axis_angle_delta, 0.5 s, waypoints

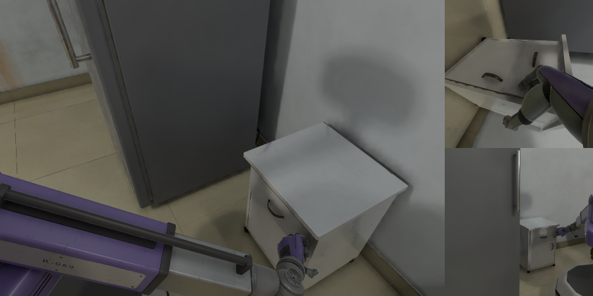R 365 -585 32, 44 -63 -65, 82 57 0, 46, tips 15 0 122, 16 85 123, 6 36 86, -9 31 78, -18 32 70. Camera -80 -477 798, 71 20 -67, 28 -96 0

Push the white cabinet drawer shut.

position: 0.4 -0.4 0.0; rotation: -0.21 -0.13 -0.97 0.2; gripper: 4.6; thumb: -0.1 -0.1 0.0; index: -0.2 0.1 -0.1; middle: 0.0 0.0 0.0; ring: 0.0 0.0 -0.1; little: 0.0 0.0 0.1
